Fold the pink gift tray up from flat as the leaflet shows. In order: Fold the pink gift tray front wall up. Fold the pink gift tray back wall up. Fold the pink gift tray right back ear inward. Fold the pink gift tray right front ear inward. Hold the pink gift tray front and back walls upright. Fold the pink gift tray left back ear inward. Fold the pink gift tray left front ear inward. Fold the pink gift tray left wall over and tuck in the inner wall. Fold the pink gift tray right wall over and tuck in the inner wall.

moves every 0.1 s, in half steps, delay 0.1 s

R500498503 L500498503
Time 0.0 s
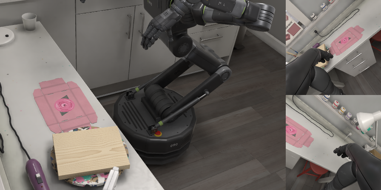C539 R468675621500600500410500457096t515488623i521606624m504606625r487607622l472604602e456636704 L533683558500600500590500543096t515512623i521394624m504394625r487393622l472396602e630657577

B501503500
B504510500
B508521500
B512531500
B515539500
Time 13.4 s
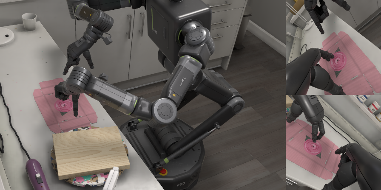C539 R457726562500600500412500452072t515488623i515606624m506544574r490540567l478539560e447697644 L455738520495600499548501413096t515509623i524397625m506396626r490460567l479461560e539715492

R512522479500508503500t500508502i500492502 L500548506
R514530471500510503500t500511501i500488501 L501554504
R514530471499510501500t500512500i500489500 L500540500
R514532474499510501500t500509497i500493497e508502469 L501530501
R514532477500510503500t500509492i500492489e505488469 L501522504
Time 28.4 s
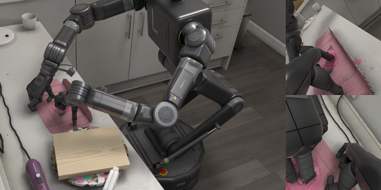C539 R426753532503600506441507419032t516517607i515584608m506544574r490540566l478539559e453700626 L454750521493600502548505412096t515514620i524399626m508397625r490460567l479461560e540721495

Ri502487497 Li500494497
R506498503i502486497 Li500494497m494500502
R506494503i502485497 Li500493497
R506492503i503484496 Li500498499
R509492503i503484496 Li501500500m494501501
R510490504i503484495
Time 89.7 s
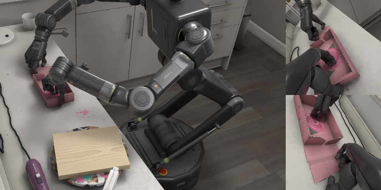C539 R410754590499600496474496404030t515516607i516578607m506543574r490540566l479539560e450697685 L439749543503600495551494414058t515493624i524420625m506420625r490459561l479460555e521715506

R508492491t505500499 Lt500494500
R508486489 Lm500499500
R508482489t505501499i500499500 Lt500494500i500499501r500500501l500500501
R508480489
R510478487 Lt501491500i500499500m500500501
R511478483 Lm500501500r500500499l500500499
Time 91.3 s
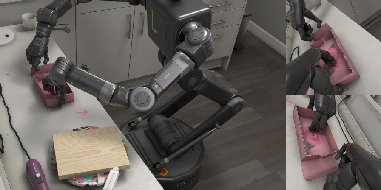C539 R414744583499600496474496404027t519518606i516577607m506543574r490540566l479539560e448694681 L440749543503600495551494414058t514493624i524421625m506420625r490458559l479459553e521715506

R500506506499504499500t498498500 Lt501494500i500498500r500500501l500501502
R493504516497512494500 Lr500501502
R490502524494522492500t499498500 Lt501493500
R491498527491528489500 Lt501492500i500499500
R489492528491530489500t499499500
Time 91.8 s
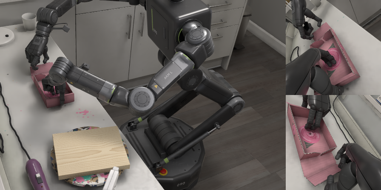C539 R413745587504600492461494408029t517516607i516577607m506543574r490540566l479539560e450695685 L439749543503600495551494414058t514493624i524420625m506420625r490459561l479460555e521715506

R491488530491532486500e510490530
R492488528491532486500 Lt501494500
R492488528491532486500 Li500500501
R495490528491532486500 Lt501495500
R496490530491532486500 Lt501496500r500500501l500500501
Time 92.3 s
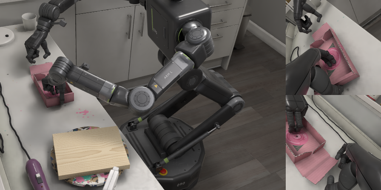C539 R410742594513598482436494424029t516516607i516577607m506543574r490540566l479539560e453693693 L439749543503600495551494414058t515492624i524419625m506419625r490459561l479460555e521715506

R498490528491532486500 Li500499500
R498488528491532486500 Lm500499501r500500502l500500502
R498488528491532486500
R500494528491532486500 Lt501497500
R502498521494526489500 Lr500500501
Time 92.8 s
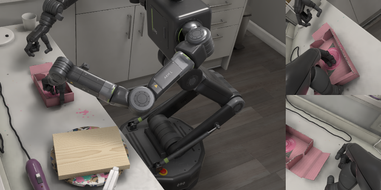C539 R410740601518594469416498446029t516516607i516577607m506543574r490540566l479539560e457693700 L439749543503600495551494414058t515492624i524419625m506419625r490459563l478460557e521715506

R503498511
hold
Ll501501501
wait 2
Rt501499503i500503505m500500503
Rt502493512i501511514m499503520
Rt501483516i502521516m499524541
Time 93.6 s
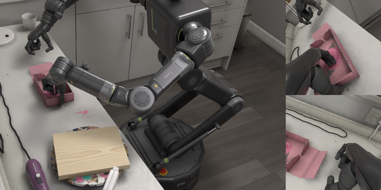C539 R410740603518593468413500451031t516515609i516580611m506543577r490540566l479539560e457693701 L439749543502600495551494414058t515492624i524419625m506419625r490459564l479461558e521715506

Rt500476512i504523509m500547543
Rt499480504i506511503m501550527
Rt499491500i505505500m501538508
Rt498496499i504502500m501520501
hold
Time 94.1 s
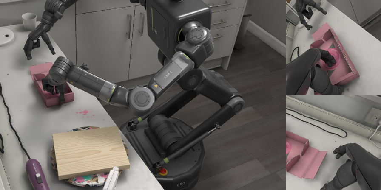C539 R410740603518593468413500451096t516489623i523605625m506601626r490540566l479539560e457693701 L439749543502600495551494414058t515492624i524419625m506419625r490459564l479461558e521715506

R501500499t499502501i501496501m500497500
R504516496t500508502i500490501m500490500
R506534491t500512501i500489500m500489499
R507538490t500513501i500492499m500489500
R508530489t500509500i500492499m500488500
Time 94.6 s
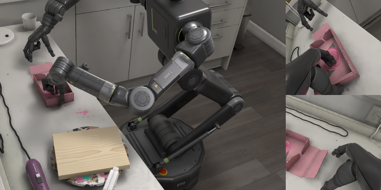C539 R410744601519593468413500451082t515497625i524593626m506594625r490540566l479539560e457695700 L439749543502600495551494414058t515492624i524419625m506419625r490459564l479461558e521715506

R512518481i500489500m500488500
R518508473t500503498i500488500m500488500e491502483
R521500467t500508499i500488500m500488500
R519496466t500511500i500488500m500488500
R515488473496488504500t500512500i500495500m500495500 Lr500500501
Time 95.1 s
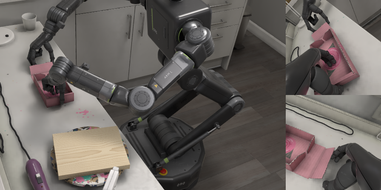C539 R414748596518593468413500451051t515509624i524576625m506575625r490540566l479539560e455696696 L439749543502600495551494414058t515492624i524419625m506419625r490459564l479461558e521715506

R510474481492474509500t500511500i500495500m500496500
R508464486490466510500t500503500i500499500m500499500
R511462480490464513500t500507499i500493499m500493498l500500499
R515464473492464514500t502521495i499487497m500488496r500500497l500500498
R519472469493464513500t503532490i498483495m499485494l501500497
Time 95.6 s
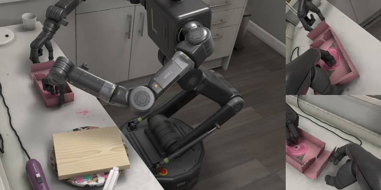C539 R416741590519592466428489431029t515523624i523567625m506566624r490540565l479539559e455695696 L439749543502600495551494414058t515492624i524419625m506419625r490459565l479461559e521715506

R521480467495464514500t499497501i501505501m500506502r500500501l500500501
R519486469495464514500i502513504
R519492471497464514500i503516504
R517498474497464514500i502511502m500503501
R517502474497464514500e490510473
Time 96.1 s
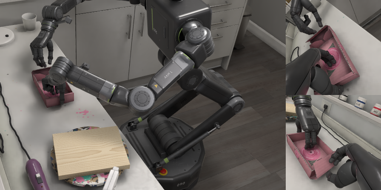C539 R421737583518593468456479413029t515526624i524570626m506569625r490540566l479539559e453697690 L439749543502600495551494414058t515492624i524419625m506419625r490459565l479461559e521715506

R514504477497464514500
R514504480497462514500i499500500
R512506484497462514500i499498500
R511508486499464513500i499497499
R508510486499464513500i500496499m501502501
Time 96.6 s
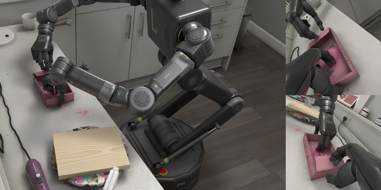C539 R424738578516594471489473404031t515524624i524574626m506567624r490540566l479539560e451701683 L439749543502600495551494414058t515492624i524419625m506419625r490459565l479461559e521715506

R505510489499462513500i500496499m501503501
R506510491496462513500
R504510493495464511500
R503508494494464509500
R501508493496462510500m500501501
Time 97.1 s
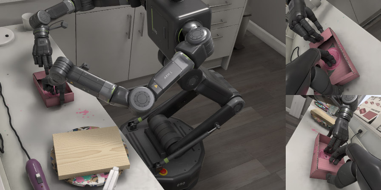C539 R425741575515595473524470408030t515524624i524569625m507569625r490540566l479539560e449705674 L439749543502600495551494414058t515492624i524419625m506419625r490459565l479461559e521715506

R503508494496464510500e492500459
R501504496496478507500t501505499i500498499m500498499l500500499e495496473
Rt501508499i499497500m499496499r500500497l500501498
Rl501500497
R501500499500500500500t499507499r500500497l501501497
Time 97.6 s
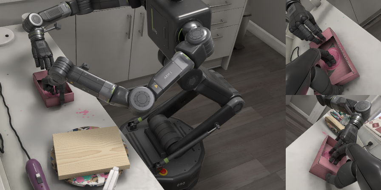C539 R425742574515595473543469415028t516525624i523567625m506569625r490540564l478539558e449705668 L439749543502600495551494414058t515492624i524419625m506419625r490459565l479461559e521715506

R503500497m500498499r500500497
Rl500500498
Rt499504499i500501500m501500500r500501498l500500498
R501502499501500501500t499506499i500500499m500499500l500500499
R500506503503498503500r500501501l500500501
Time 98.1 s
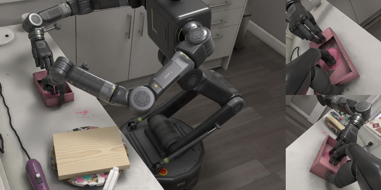C539 R425742575515595473544469416027t516526624i523567625m506568625r490541560l479540554e449705668 L439749543502600495551494414058t515492624i524419625m506419625r490459565l479461559e521715506

R499510507504496501500
R496514507506496494500i500499500m500497499r500500502l500500502
R494512506505496489500t499503499i500498500
R496510504505496486500i500497500m500497499
R497506503503496486500t501503499i500498500m500498500
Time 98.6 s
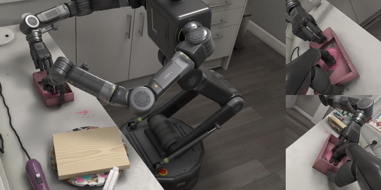C539 R424745576522595478546470416019t514531623i523565624m506565624r491541562l478540556e448705664 L439749543502600495551494414058t515492624i524419625m506419625r490459565l479461559e521715506

R497504503503496486500t501502500 Lt500496500r500500499
R497502503503496486500t501502500i500499500
R499502501503498489500t501503500i500498500m500498500
R500502500501498490500t501504499i500497499m500496499
Rt501505499i500496499m500496499
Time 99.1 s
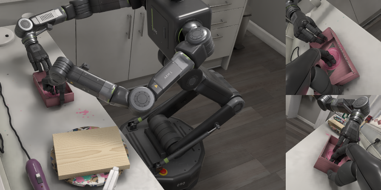C539 R423746577533592480544466417014t515535623i523564624m506564624r491541562l478540556e448706658 L439749543502600495551494414058t515492624i524419625m506419625r491459564l479461559e521715506

R500500500501498496500t500506498i500496499m500496499l501500499
R500500500t500507498i500496499m500496499r499500499
R501500501501498499500t500507498i499496499m500495499
R503500500501498499500t501508498i499495499
Rt501509497i499494499m500494498
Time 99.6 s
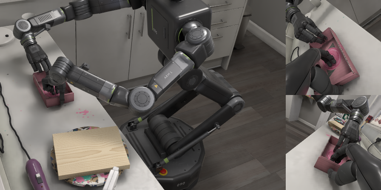C539 R423746577536591481545466417010t515537622i523561624m506562624r490541562l479540556e448706655 L439749543502600495551494414058t514492624i524419625m506419625r491459564l479461558e521715506

Rt501511497i499493499m500494498
Rt501512496i499493498m499493497r500501499l500500499
Rt501514495i499492497m499493497
Rt501515494i499492497m499492497
Rt501516494i499492497m500492497r500500499
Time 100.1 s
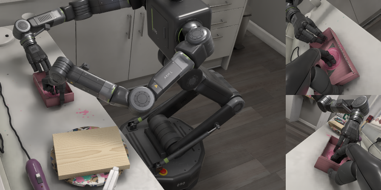C539 R423746577536591482545466417007t515538622i523560624m506560624r490542561l478540555e448706655 L439749543502600495551494414058t514492624i524419625m506419625r491459564l479461558e521715506

Rt502517494i499491497m500492497l500501499 Lt501497500
R501500499
Rt502518493i499490497m499491496r500500499
Rt502519492m499490495 Lr500500501
Ri498489496
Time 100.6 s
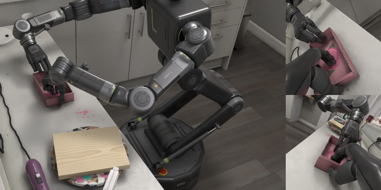C539 R423746577536591482545466417005t516539622i523559625m506559624r490541559l478541554e448705655 L439749543502600495551494414058t515492624i524419625m506419625r491460564l479461559e521715506

Rt502520491m500490495r500501499l501500499
Rt502521490i498488495m500490495
hold
Rt502522490i499487495m499489495r500500499
hold
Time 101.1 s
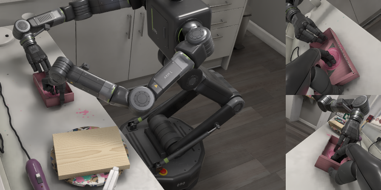C539 R423747577536591482545466417003t516540622i523558624m506558624r490542558l479541553e448706655 L439749543502600495551494414058t515492624i524419625m506419625r491460565l479461559e521715506

Rt502523489
Rt502524488i497487494m500489494
Rt502525487l500501499
Rt502526487i497486494m500488494r500501499
hold
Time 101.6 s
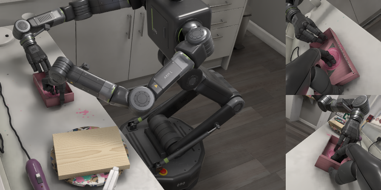C539 R423747577536592482545466417000t516542621i523557624m505557623r490542558l478541552e448706655 L439749543502600495551494414058t515493624i524419625m506420625r491460565l479461559e521715506

R504496496t503526486i498485493m500488493
hold
Rt503528485i497484493m499487493r500500499
hold
hold
Rt504528484i499484492m501486492l500500499
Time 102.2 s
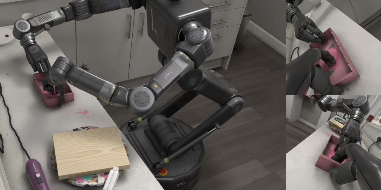C539 R423747577536592482545466417000t515542621i521557624m503556623r490543557l478542552e448706655 L439749543502600495551494414058t515493624i524419625m506420625r491460565l479461559e521715506

hold
hold
R504496496500500500500
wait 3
R506502497500498497500t501522490i496487495m501489494r499501499
R504510496t500517492i497489495m501492495
